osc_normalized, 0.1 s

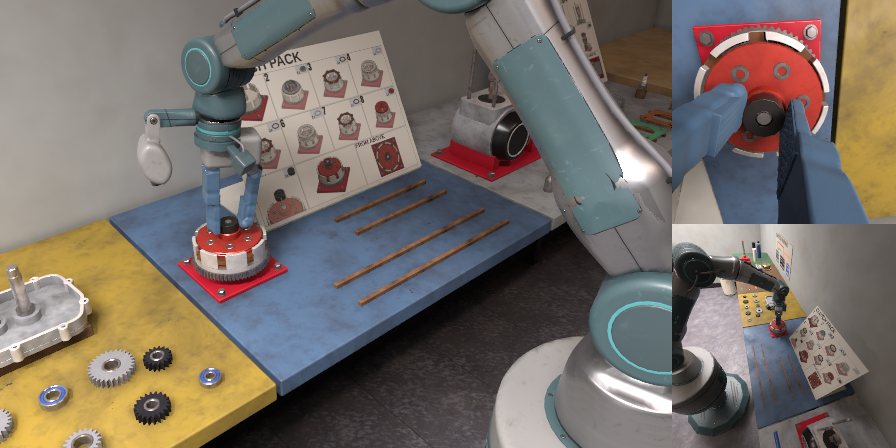R 623 134 93, 3 9 -100, 42 90 9, 30. Base. Camera -58 589 584, 59 -62 -52, -72 -69 1

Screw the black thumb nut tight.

[0.005, -0.002, 0.000, 0.000, -0.002, -0.109, 0.99, 0.000, 0.000, 0.000]
